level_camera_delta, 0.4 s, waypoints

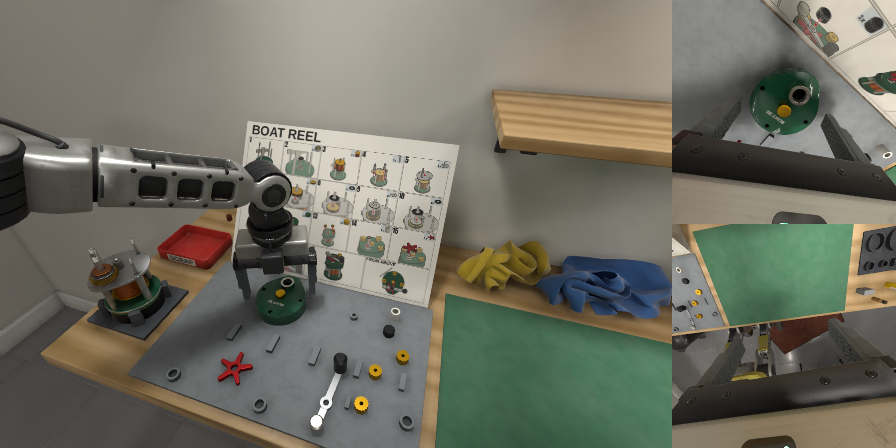R 396 119 159, 0 100 0, 97 0 -23, 110. L -101 436 410, 0 100 0, 99 0 11, 105. Base. Head 13 36. Camera 481, 0 58 81, 100 0 0

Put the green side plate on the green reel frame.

R500500500 L500524501500501500500 B500500500
